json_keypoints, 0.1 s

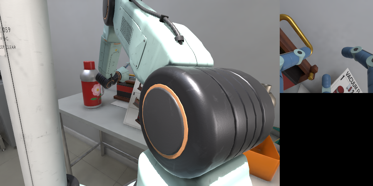R 639 317 1097, 97 -23 3, -21 -84 49, 63, tips 0 -40 146, 34 20 147, -34 20 146. Base. Camera -174 32 1238, 91 25 -32, 27 -96 3
{"arm": {"points": [522.2, 344.6, 1094.1, 647.7, 351.9, 1076.8, 630.0, 281.8, 1117.5], "thumb": [0.0, -39.8, 146.3], "index": [33.7, 19.7, 146.6], "middle": [-34.4, 19.8, 146.2]}, "base": [0.0, 0.0, 0.000]}

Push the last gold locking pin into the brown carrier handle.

{"arm": {"points": [519.7, 329.8, 1124.6, 642.4, 357.3, 1105.3, 635.9, 279.8, 1137.7], "thumb": [0.0, -40.1, 146.3], "index": [34.3, 20.2, 146.5], "middle": [-35.1, 20.2, 146.1]}, "base": [0.1, 0.1, 0.000]}
